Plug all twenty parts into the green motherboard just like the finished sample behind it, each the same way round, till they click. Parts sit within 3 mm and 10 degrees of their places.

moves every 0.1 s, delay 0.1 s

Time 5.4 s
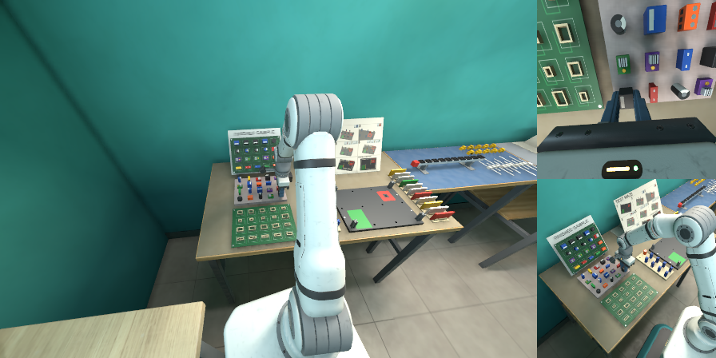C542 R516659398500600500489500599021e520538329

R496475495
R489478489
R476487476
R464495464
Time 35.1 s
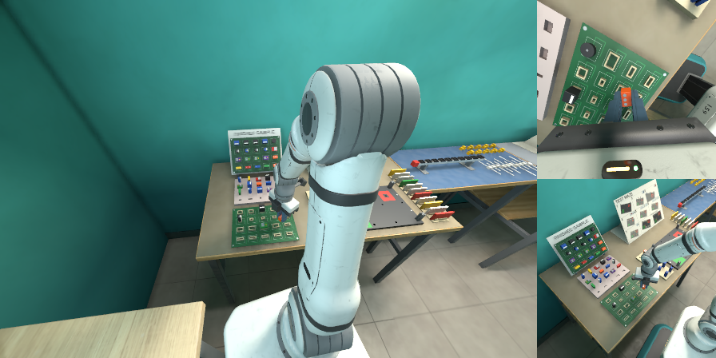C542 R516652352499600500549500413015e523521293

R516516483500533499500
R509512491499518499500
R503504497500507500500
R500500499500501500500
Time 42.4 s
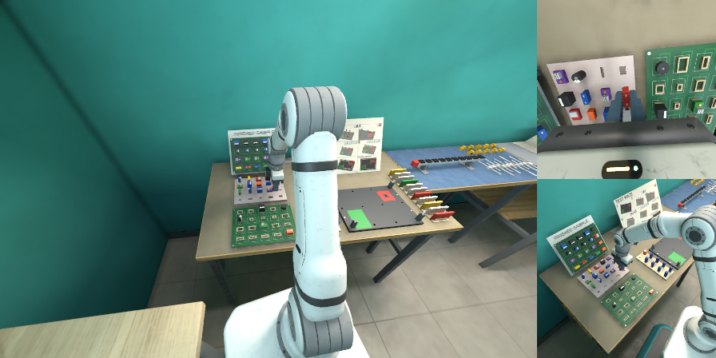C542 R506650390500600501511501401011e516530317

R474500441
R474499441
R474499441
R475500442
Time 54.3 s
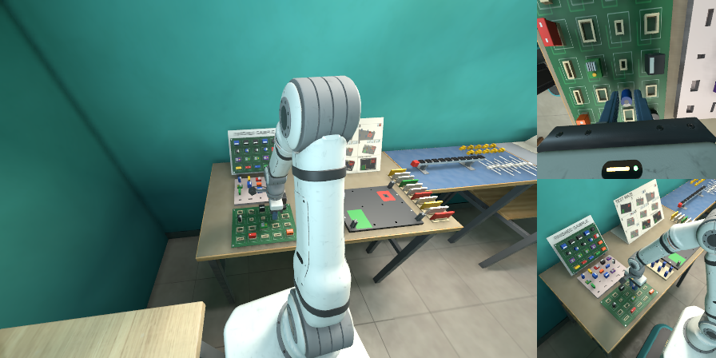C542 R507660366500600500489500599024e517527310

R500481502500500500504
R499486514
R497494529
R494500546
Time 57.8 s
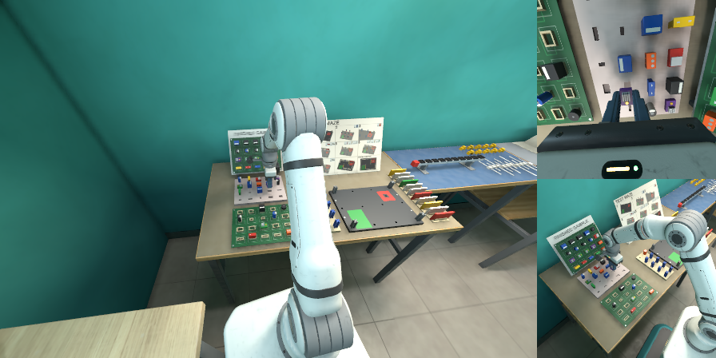C542 R501652406500600500489500599019e513540331

R480495464
R474499453
R471499448
R470499445
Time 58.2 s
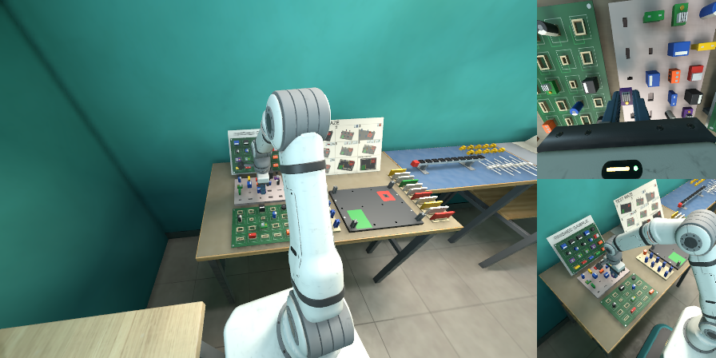C542 R491651388501600501489499599019e510532319

R470500445
R470500445
R470501446
R473504450
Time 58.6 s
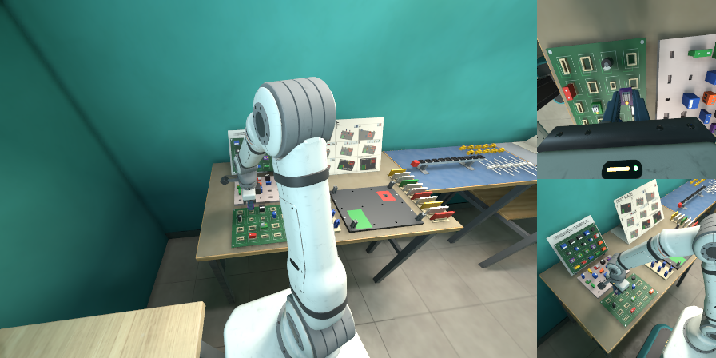C542 R478651365501600501489499599019e506526306

R477509457
R484514471
R491517483
R496512493
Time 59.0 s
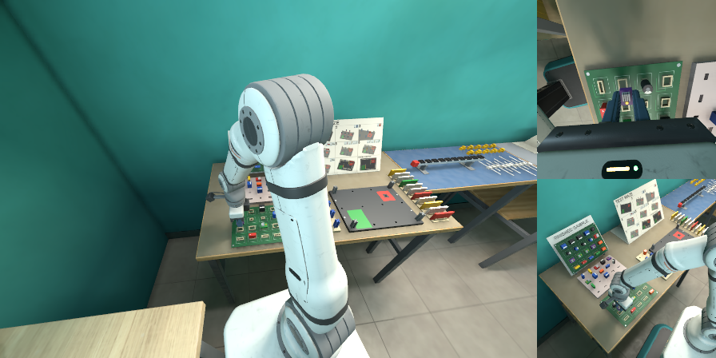C542 R471656352501600500489500599019e503526302

hold
hold
hold
hold
hold
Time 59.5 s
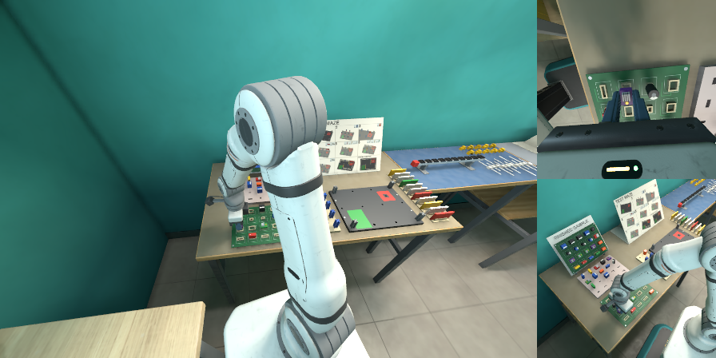C542 R470658351500600500489500599019e502526303

R500507500
R500513501
R500515501
R499512501
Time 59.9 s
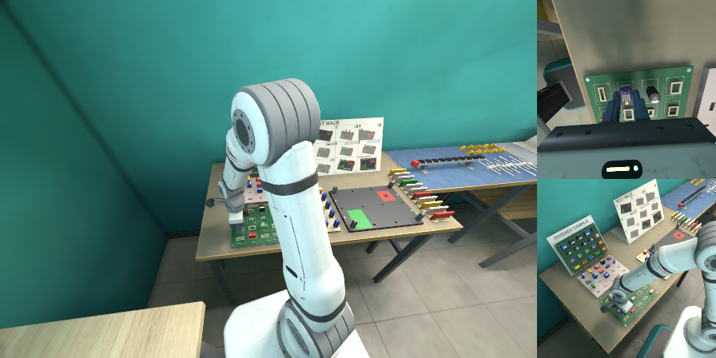C542 R470661352500600500489500599019e500528305

R501511500
R502512500
R501514499
R500515498
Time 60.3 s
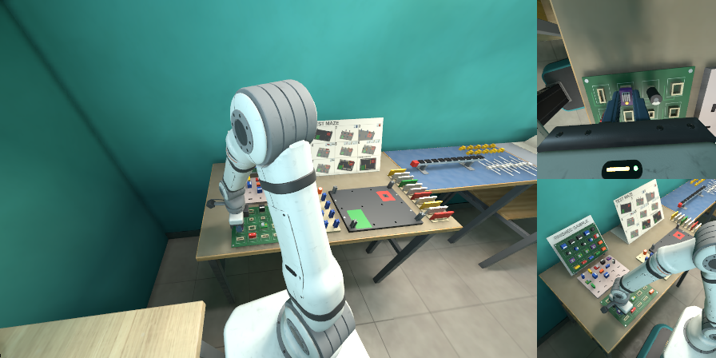C542 R470663352500600501489499599019e500528307

R499512500
R499510501
R500504501
R500498501
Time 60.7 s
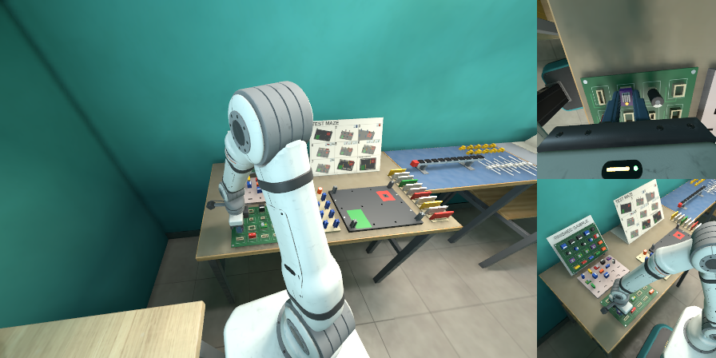C542 R470663352501600500489500599019e499529307

R500497501
hold
hold
R500497501500500500510
R500497501500500500507
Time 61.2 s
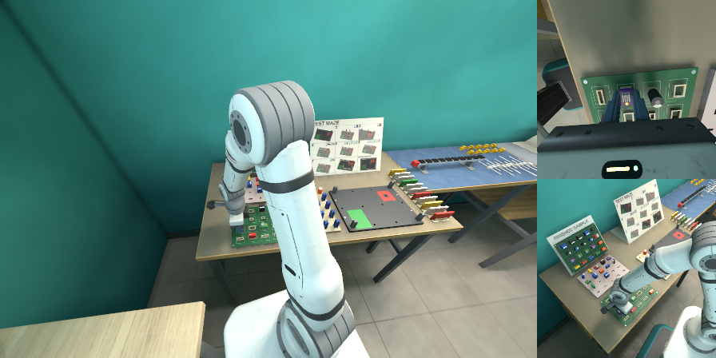C542 R471663352501600500489500599021e500528306

R500497500
hold
hold
hold
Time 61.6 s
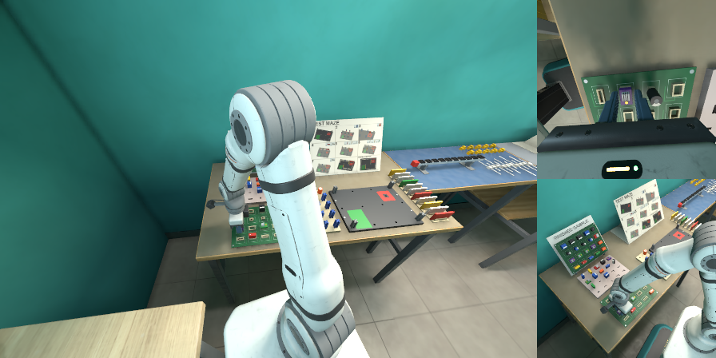C542 R470662352501600500489500599026e500528306

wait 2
R500495500
R500488500
R500480500
R500476502500500500511
R498483514
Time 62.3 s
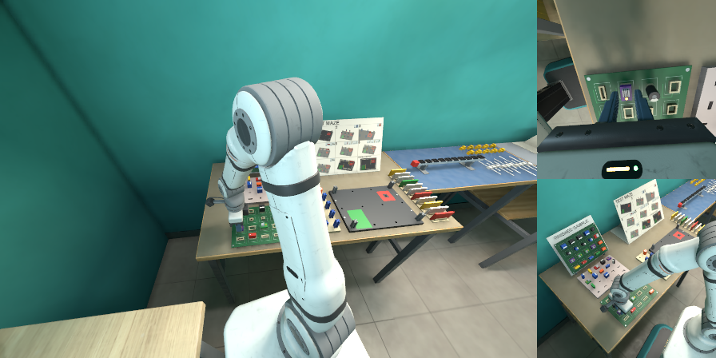C542 R470656352501600500489500599026e503526301

R497493528
R495500544
R494500555
R493500560
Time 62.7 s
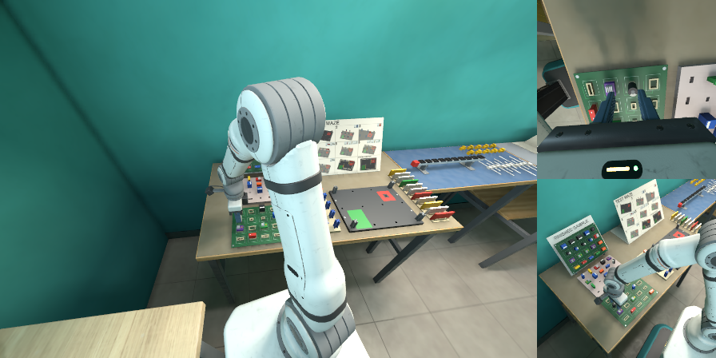C542 R469653365501600500489500599037e501530310

R492501561
R492501561501500501500
R493501559
R495505549
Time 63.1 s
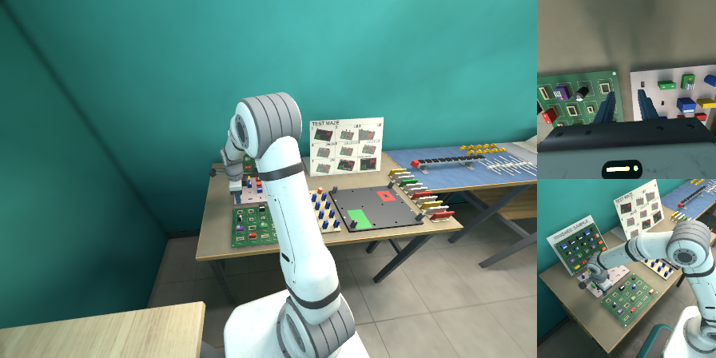C542 R466653391500600500489501599037e498540326

R496508537
R497506520
R499502507
hold
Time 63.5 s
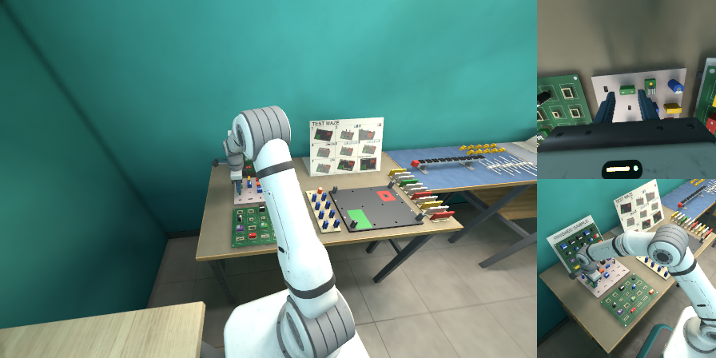C542 R465656404500600500489500599037e496546332

hold
R500508500
R500514499
R500517499
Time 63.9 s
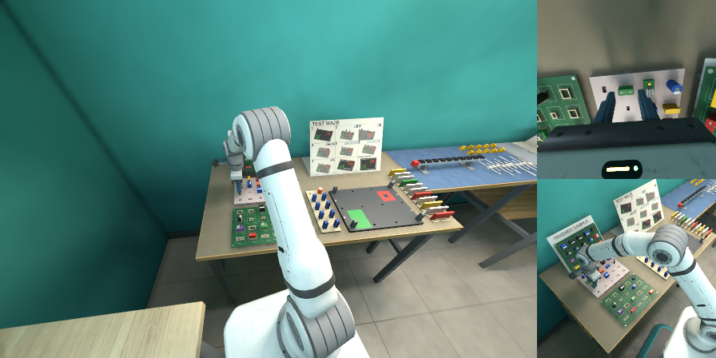C542 R465658404500600500489500599037e495547334

R500513500
R500507500
R500503500
hold
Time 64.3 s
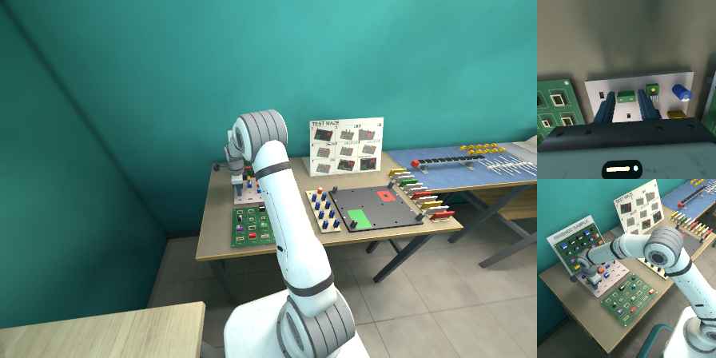C542 R465662404500600500489500599037e495548335

R500500499500500500463
hold
R500499500
hold
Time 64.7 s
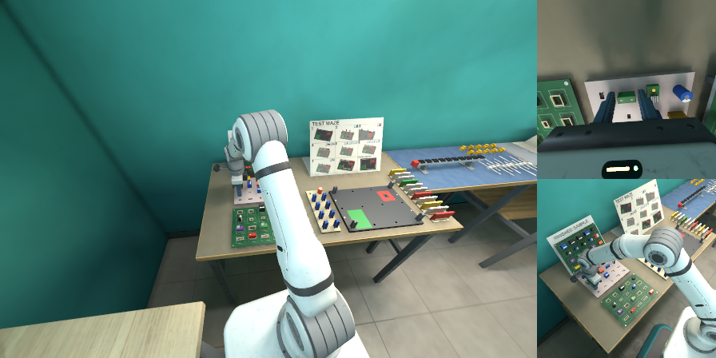C542 R465663404500600500489500599030e495548335

hold
hold
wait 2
R500495500
R500488500
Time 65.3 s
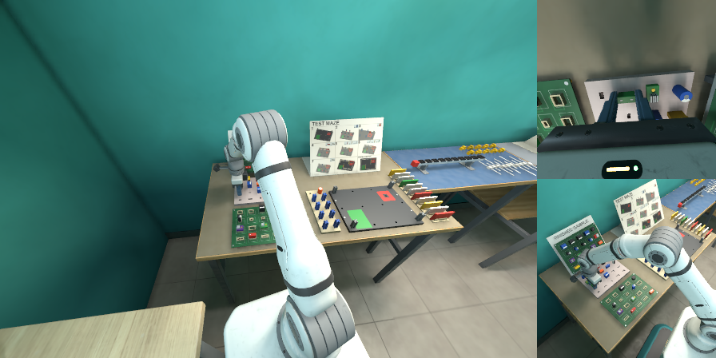C542 R465662404500600500489500599028e495548335

R500481500
R502476498500502500500
R509475489500509500500
R518478476499518500500
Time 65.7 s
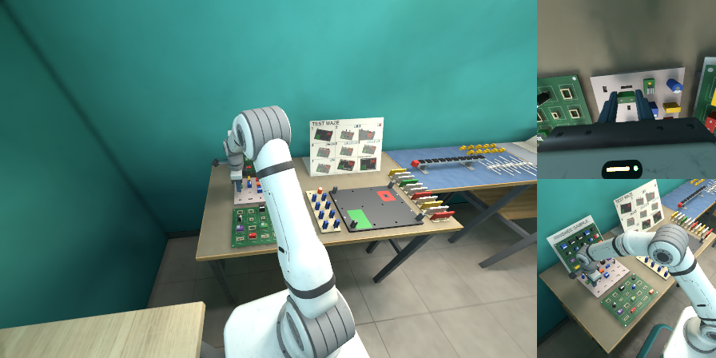C542 R466653402500600500494500600028e497543330

R528487463499528500500
R535495454500535499500
R539499449500538499500
R539499448499539500500
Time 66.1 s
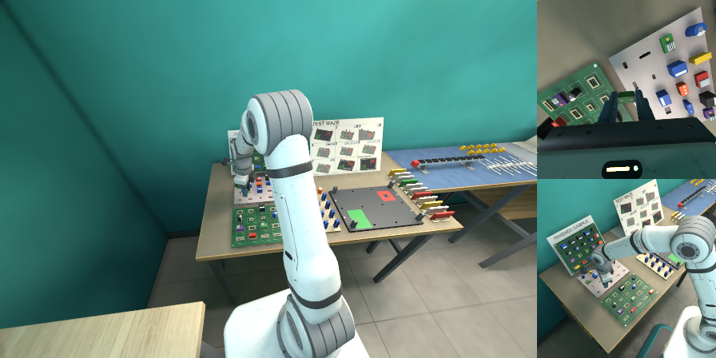C542 R480650384500600501540499592028e506532317

R539500449499539500500
R539500450499539500500
R539499449499539500500
R539500450499539500500
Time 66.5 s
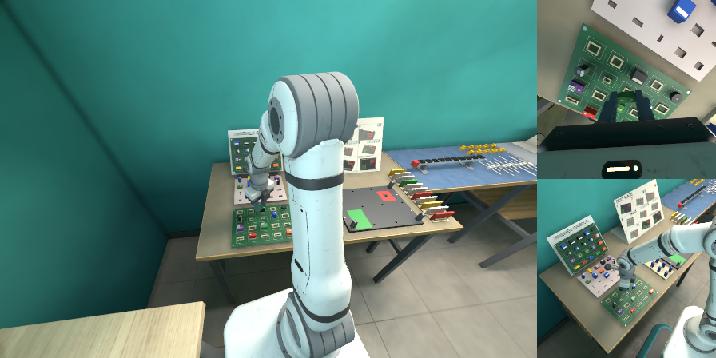C542 R496650363499600500583500556028e515523301

R535504454499536499500
R530509461499530499500
R520514473500521499500
R512516485500512500500
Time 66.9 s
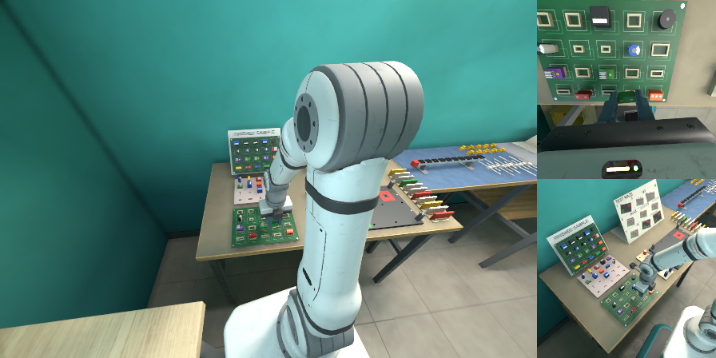C542 R508653346500600500599500515028e520520291

R505512494500505500500
hold
hold
hold
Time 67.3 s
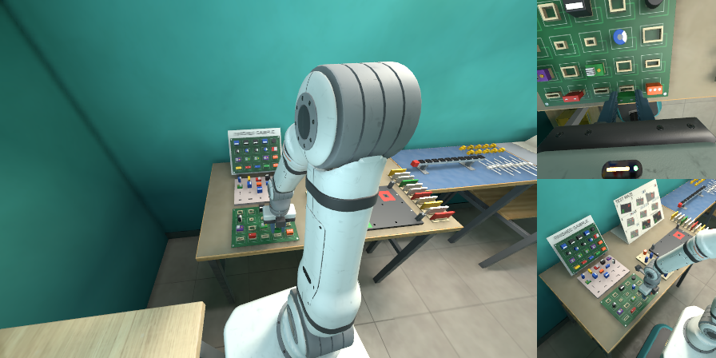C542 R509656345500600500599500511028e520521293

hold
hold
R500507500
R500514500
R501515501
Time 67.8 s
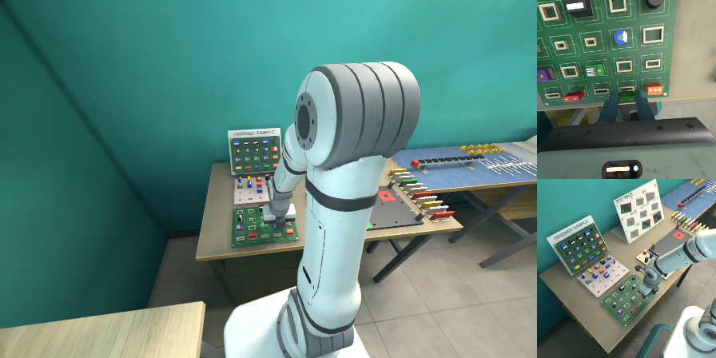C542 R509658345500600500599500511028e519522296

R501512501
R501510500
R500510499
R498509500
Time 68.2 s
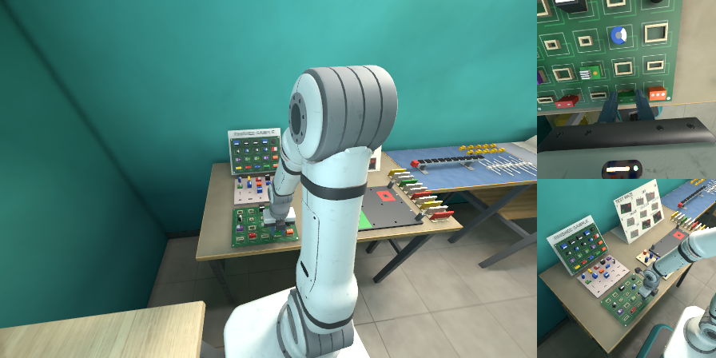C542 R509662345500600500599500511028e518522299

R498509501
R498505501499500500500
R499500501
R499499501
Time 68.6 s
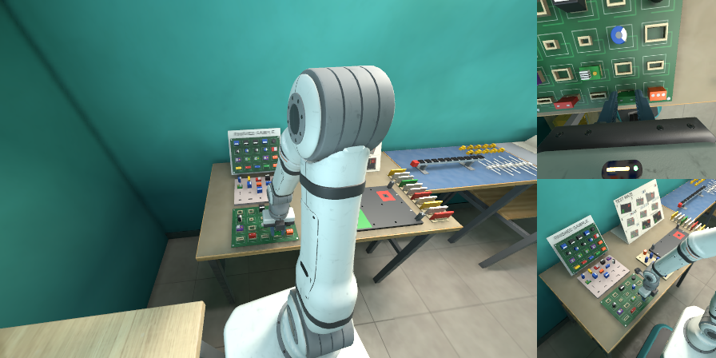C542 R509661345501600500599499511028e518522299

hold
hold
R499499501500500501510
R499499501500500501507
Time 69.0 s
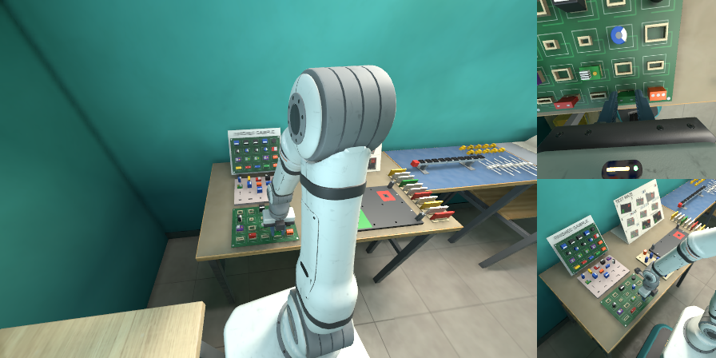C542 R509661345500600499599500511028e518522299

hold
R500499500501500500500
hold
hold
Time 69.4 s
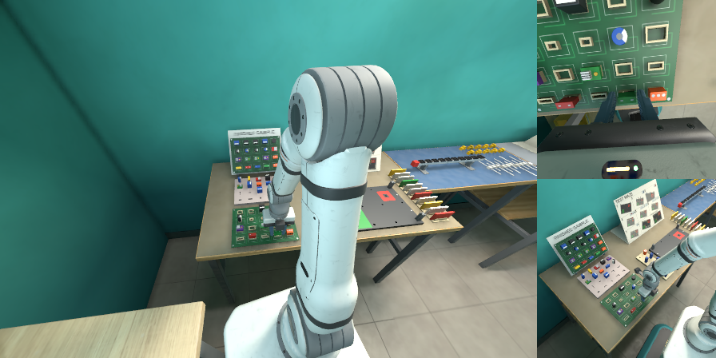C542 R509661345500600500599500511035e518522298

hold
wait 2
R500495500
R500489500
R500482500
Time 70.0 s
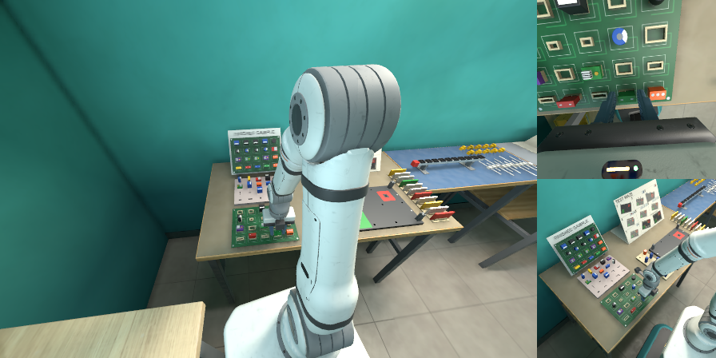C542 R509659345500600500599500511035e519522296

R499480502
R496486512
R492495526499500500500
R487500542
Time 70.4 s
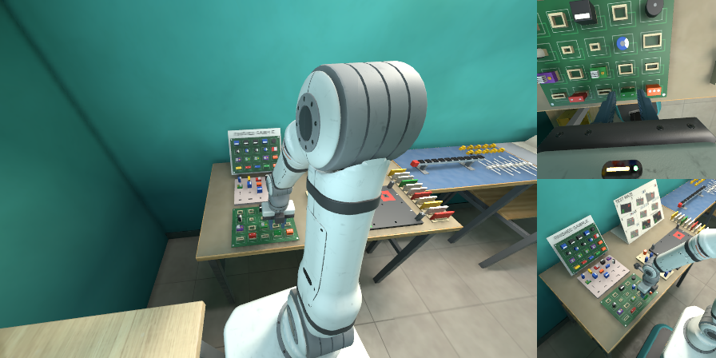C542 R507653350500600500599500511035e519521295

R483500553
R481500557
R481501557
R481501557
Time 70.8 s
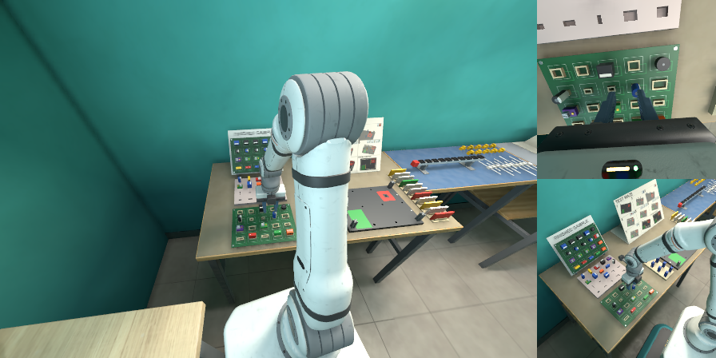C542 R500653373500600499599500511035e515527311

R482500557
R482500557
R482501556
R484505547
